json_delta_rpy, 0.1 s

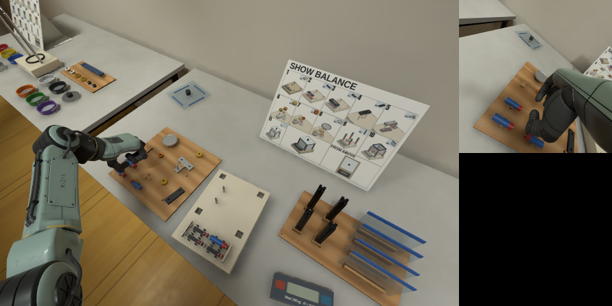R 326 619 56, 0 -1 -100, 96 29 0, 11, tips 22 35 128, 23 78 131, 8 53 90, -13 48 80. Base. Camera 347 68 661, 34 50 -79, 80 -60 -3

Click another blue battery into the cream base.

{"arm": {"position": {"x": -1.6, "y": 6.9, "z": -8.5}, "grip": 0.09}}
